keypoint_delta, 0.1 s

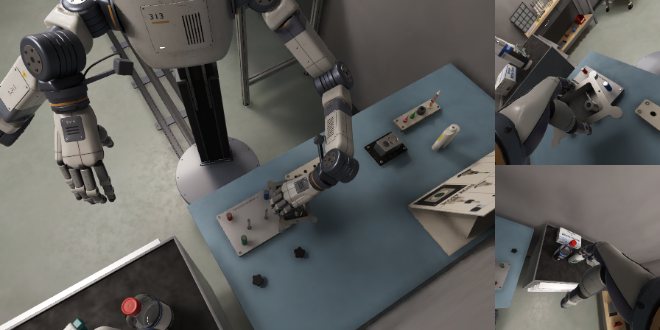R -288 606 321, 0 100 0, 15 0 -99, 96, tips 15 -12 123, 21 106 124, 4 106 125, -13 107 122, -28 104 102. L 99 1010 423, 0 100 1, 98 -1 22, 88, tips 15 -1 126, 21 -104 124, 4 -103 124, -12 -105 122, -28 -95 107. Base. Camera 1156, -3 88 47, 100 4 0

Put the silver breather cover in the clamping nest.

R500500501 L488498498487501484512500516t502457496i499527503m500510500r500504501l499500500 B500500500
